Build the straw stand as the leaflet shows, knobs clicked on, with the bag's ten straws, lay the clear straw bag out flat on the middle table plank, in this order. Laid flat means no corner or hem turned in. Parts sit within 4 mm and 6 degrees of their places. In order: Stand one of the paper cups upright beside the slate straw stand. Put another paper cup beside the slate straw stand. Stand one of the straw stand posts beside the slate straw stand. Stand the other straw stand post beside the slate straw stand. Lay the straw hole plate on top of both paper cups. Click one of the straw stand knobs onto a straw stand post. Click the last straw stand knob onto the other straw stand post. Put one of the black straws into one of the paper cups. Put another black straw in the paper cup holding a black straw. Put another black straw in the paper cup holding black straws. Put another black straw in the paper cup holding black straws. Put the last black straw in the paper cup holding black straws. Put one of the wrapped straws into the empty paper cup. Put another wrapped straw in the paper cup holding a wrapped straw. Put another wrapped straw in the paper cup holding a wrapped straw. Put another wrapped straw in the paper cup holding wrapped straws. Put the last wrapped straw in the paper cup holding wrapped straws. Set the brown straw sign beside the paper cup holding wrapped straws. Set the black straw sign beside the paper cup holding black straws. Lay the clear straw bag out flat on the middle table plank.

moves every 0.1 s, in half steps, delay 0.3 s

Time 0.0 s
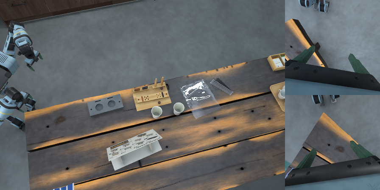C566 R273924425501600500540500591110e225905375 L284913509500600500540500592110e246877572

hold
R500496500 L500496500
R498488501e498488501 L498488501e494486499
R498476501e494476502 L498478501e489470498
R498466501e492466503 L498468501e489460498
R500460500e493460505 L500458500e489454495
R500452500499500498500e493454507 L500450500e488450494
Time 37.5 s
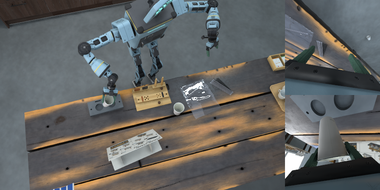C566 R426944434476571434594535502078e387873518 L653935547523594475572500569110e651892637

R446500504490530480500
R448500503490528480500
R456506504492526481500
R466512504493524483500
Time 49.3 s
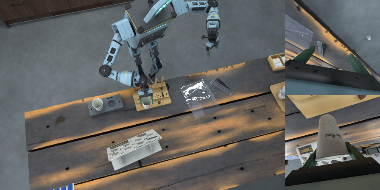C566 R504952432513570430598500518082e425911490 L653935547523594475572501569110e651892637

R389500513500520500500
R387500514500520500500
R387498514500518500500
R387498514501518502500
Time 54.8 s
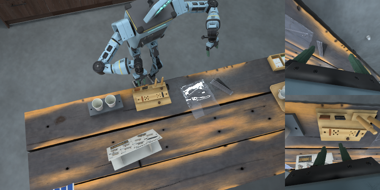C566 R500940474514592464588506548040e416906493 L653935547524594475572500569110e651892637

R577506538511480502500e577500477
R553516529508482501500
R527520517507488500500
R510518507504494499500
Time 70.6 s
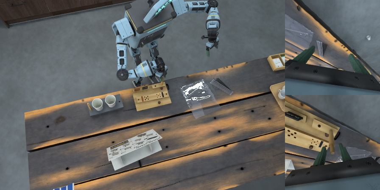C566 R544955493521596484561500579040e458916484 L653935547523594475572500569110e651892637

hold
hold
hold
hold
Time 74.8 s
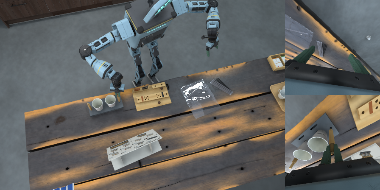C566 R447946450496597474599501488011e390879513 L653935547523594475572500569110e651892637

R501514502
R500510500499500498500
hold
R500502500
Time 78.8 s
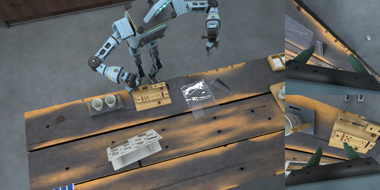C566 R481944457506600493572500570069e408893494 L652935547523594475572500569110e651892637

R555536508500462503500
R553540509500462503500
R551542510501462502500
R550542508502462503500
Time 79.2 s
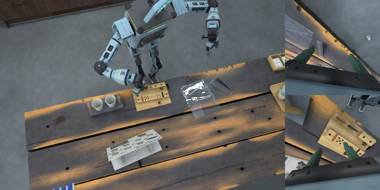C566 R494950459505600496549501587069e419899488 L653935547523594475572500569110e651892637

R552542507502462503500
R552542507500462503500e552516487
R550544508500462503500
R547540508501464502500
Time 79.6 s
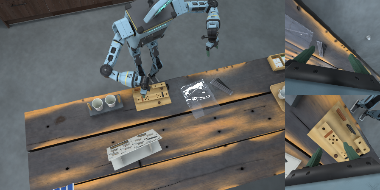C566 R505959461503600498522501597069e429905485 L652935547523594475572500569110e651892637

R542534507501470502500
R532526504500476503500
R520516503501486502500
R511508502500492500500
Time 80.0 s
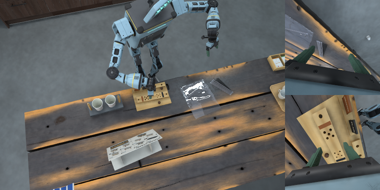C566 R516968462501600500494500600069e441909483 L653935547523594475572500569110e651892637

hold
R500502500500498500500
hold
hold
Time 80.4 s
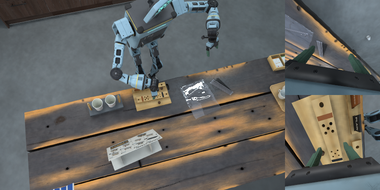C566 R521972463500600500482500598069e446911482 L653935547523594475572500569110e651892637

hold
R502512499
R500526497
R499538498500498500500
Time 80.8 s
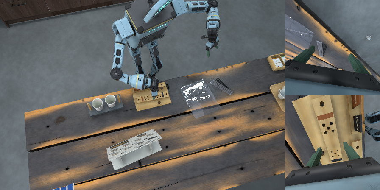C566 R521973463500600500481500598069e446911482 L653935547523594475572500569110e651892637

R497544500
R500546500
R500542500
R500532500
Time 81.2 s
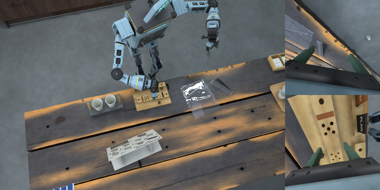C566 R521979463500600500480500598069e447913483 L653935547523594475572500569110e651892637

R499522498
R500512500
hold
hold
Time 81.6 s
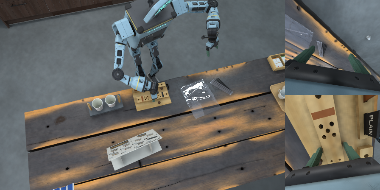C566 R521987463500600500480500598069e448916485 L653935547523594475572500569110e651892637

R500500500500500500477
hold
hold
hold
hold
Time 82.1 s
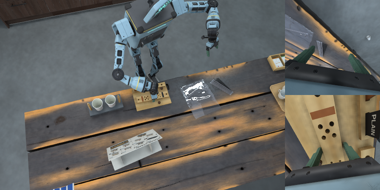C566 R521988463500600500480500598069e449917485 L653935547523594475572500569110e651892637

hold
R500482500
R499458498
R499426498e487464485
R493406497
R480398492
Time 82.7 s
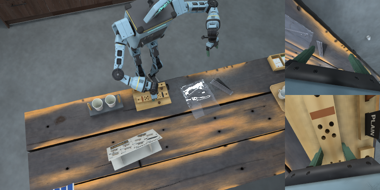C566 R521987463500600500480500598056e448917485 L653935547523594475572500569110e651892637

R462402488500498500500
R446410482
R435416478
R426426476501498502500
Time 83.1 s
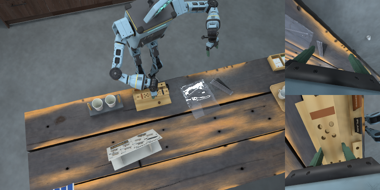C566 R519969462500600500480500598056e444908482 L653935547523594475572501569110e651892637

R421432475
R414448473502498499500
R407462470
R402478469500498500500e433468531
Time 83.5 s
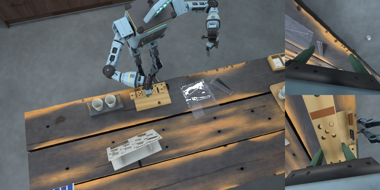C566 R505951458500600499479500598056e432900482 L653935547523594475572501569110e651892637

R399490469
R398496467
R398500467
R398502467500498500500
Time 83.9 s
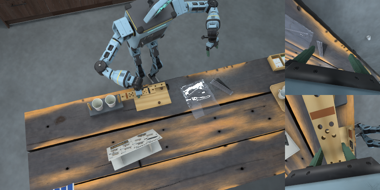C566 R486942451500600500477500597056e417893488 L652935547523594475572501569110e651892637

R398502467
R401502468
R398500467
R398502467498498501500
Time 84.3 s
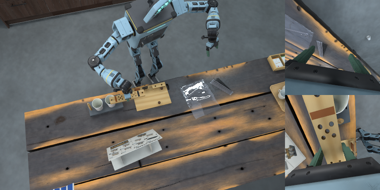C566 R466942445500600500476500597056e405889496 L652935547523594475572501569110e650892637

R399502469
R402500469
R405500470500498500500
R424500476
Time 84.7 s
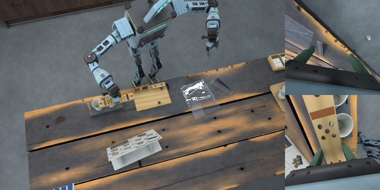C566 R442943437500600500475500597056e399885502 L653935547523594475572501569110e650892637

R443500482
R465500488
R481500494
R493498497
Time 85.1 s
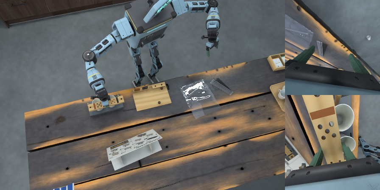C566 R424943431500600500473500596056e397884504 L652935547523594475572500569110e651892637

R496498498
hold
hold
hold
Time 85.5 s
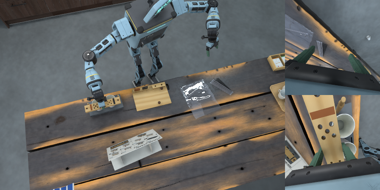C566 R417944429500600500473500596056e397884504 L652935547523594475572500569110e651892637

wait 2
R500500514
R499500530
R497500544501500502500
R496502550
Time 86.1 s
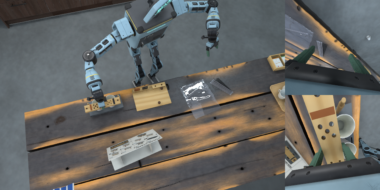C566 R417944429500600500473500596056e397884504 L652935547523594475572500569110e650892637

R498502548
R497502541500498500500
R500506527
R500508514501500502500
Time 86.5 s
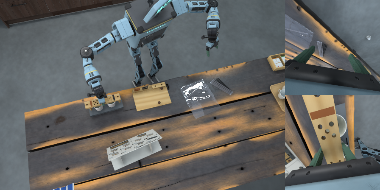C566 R416944438499600500473500596056e392881510 L652935547523594475572501569110e650892637

R501506504
hold
R500500500
hold
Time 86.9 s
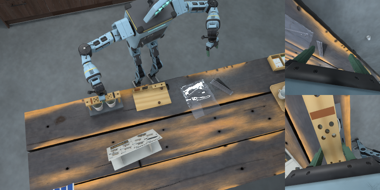C566 R416946443498600500473499596056e389878514 L652935547523594475572500569110e650892637

hold
R499504498
R497510500
R498514501
R500512500
R500508500
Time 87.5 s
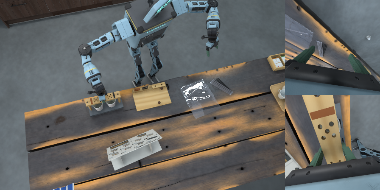C566 R416946443498600500473499596056e389878514 L652935547523594475572500569110e650892637

R500504500
hold
hold
hold
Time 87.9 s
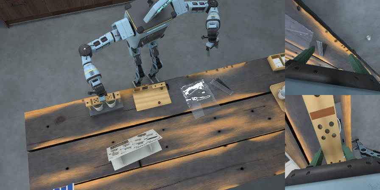C566 R415949443498600500473499596056e389878514 L652935547523594475572500569110e650892637

R500506500
R500514500
R500518500
R500518500
R500514500
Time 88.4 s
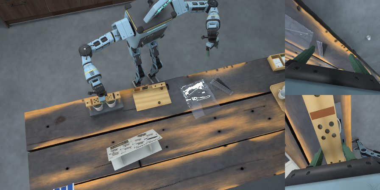C566 R415950443498600500473499596056e389878514 L652935547523594475572500569110e650892637

R500508500
R500504500
hold
hold
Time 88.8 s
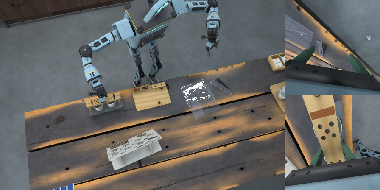C566 R415954443498600500473499596056e390879513 L652935547523594475572500569110e650892637

hold
R500500500500500500516
hold
hold
hold
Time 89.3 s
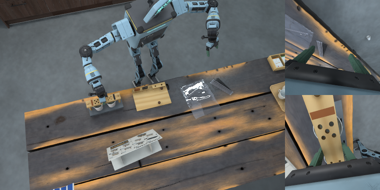C566 R415955443498600500473499596056e390880513 L652935547523594475572500569110e650892637

hold
hold
R501482502500504500500
R503460500500508500466
R512440499500512500500
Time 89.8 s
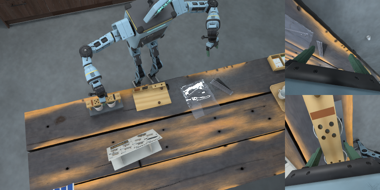C566 R415955443498600500473499596072e390880513 L653935547523594475572500569110e650892637

R528436502500516500500
R558454502500518500500
R587482504500518500500
R605498506500518500500
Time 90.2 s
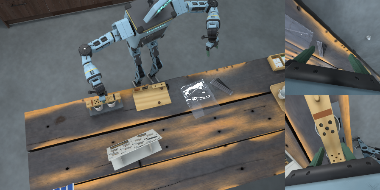C566 R416947443498600500478499598055e389878514 L652935547523594475572500569110e650892637

R608500506500520500500
R610500505500520500500e538524453
R610502505500520500500
R610504505500520500500
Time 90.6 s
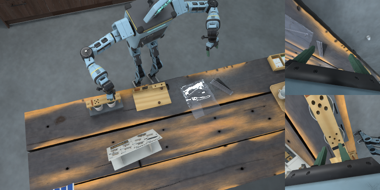C566 R433941444499600500491500600038e392881509 L653935547523594475572500569110e650892637

R608510506500518500500
R606518508500518500500
R605526506499520498500
R602538505500520500500
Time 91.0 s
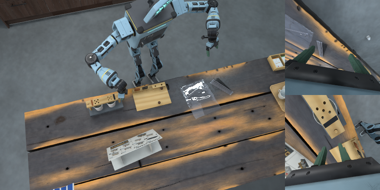C566 R460942446499600500508500600038e401887499 L653935547523594475572500569110e651892637

R600544505500520500500e571530462
R600548505499520498500
R598548506499520498500
R596552507500518500500
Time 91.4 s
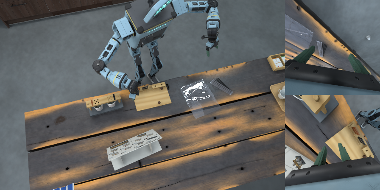C566 R482948447499600500523500597038e415894489 L652935547523594475572500569110e651892637

R598550506500518500500
R598550506497520500500
R598550506497520500500
R595548506499518498500
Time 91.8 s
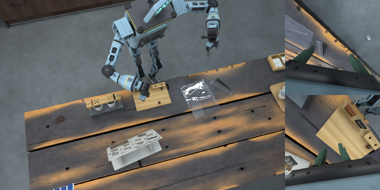C566 R503959449499600501537500593038e432901483 L652935547523594475572500569110e651892637

R591546504499518498500e588522499
R577540504500516500500e577514501
R558528502499512498500
R536518502499506498500
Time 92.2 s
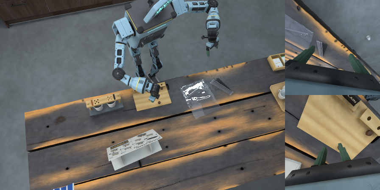C566 R524969450500600500550500587038e451909481 L653935547523594475572500569110e651892637

R518510502
R508506501500502500500
R504502499
hold
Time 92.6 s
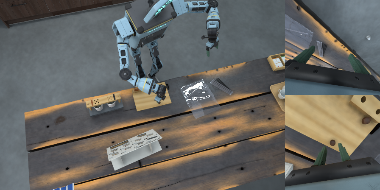C566 R535975451500600500556500583038e464912482 L653935547523594475572500569110e651892637

hold
hold
R499516498
R498532497
R498542497
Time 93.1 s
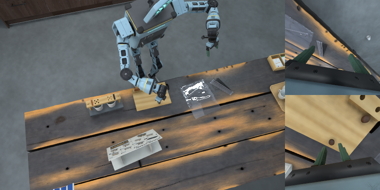C566 R536975451500600500557500582038e466912482 L653935547523594475572500569110e651892637

R499542496
R499538498
R500528500
R500514500
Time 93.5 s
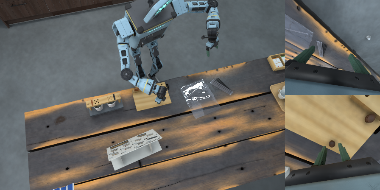C566 R536981450500600500557500582038e467914483 L653935547523594475572500569110e651892637

hold
hold
R500500500500500500475
hold
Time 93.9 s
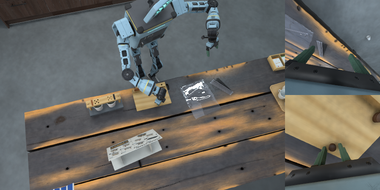C566 R536987450500600500557500582038e468917484 L653935547523594475572500569110e651892637

hold
hold
hold
hold
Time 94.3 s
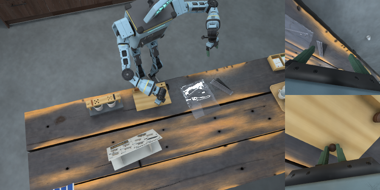C566 R536987450500600500557500582023e468917484 L653935547523594475572500569110e651892637

R500482500500504500500
R497460500500508500500
R480434497500514500500
R460422496500518500500
R435424492500522500500e428466485
R415438492501522502500
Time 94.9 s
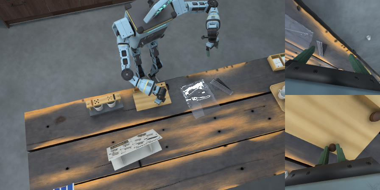C566 R536983450500600500559500581023e467915484 L653935547523594475572500569110e651892637

R407446490501520502500
R407450490500520500500
R407450490500520500500
R405450492501520502500
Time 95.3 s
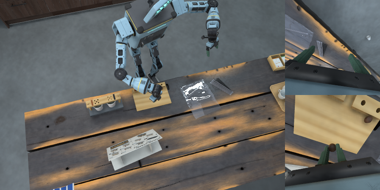C566 R523968449500600500570500571023e453909481 L653935547523594475572501569110e651892637

R407450490501520502500
R408450492501520502500
R408450492500520500500
R404452490500520500500e430460526
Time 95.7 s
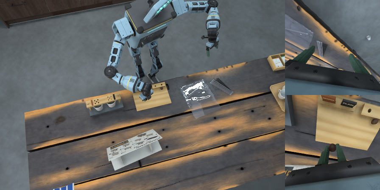C566 R503957446500600499580500560023e434904483 L652935547523594475572501569110e651892637

R404456490503520500500
R404458490502520499500
R401468489500520500500
R397478490500520500500
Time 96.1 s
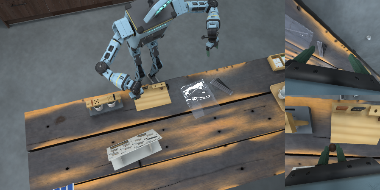C566 R483946444500600499588500547023e418896488 L653935547523594475572501569110e651892637

R394488490501520502500
R394496490501520502500
R396500489498520501500
R394500490498522501500
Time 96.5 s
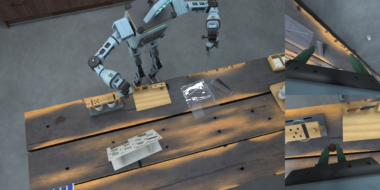C566 R461939442501600500594500533023e405890496 L653935547523594475572501569110e651892637

R394502490500520500500
R394502490500520500500
R394502490498520501500
R396502489498520501500
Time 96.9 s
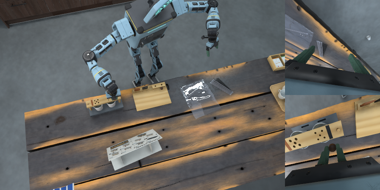C566 R438939440500600500598500518023e396884505 L653935547523594475572501569110e651892637

R393502488500520500500
R396502489500520500500
R397502490500520503500
R401502489500518503500
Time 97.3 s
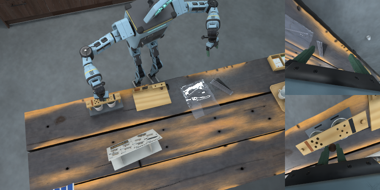C566 R418939438500600500600500505023e391880511 L653935547523594475572501569110e651892637

R420506491500516500500
R442512495500512500500
R469514498
R489512498
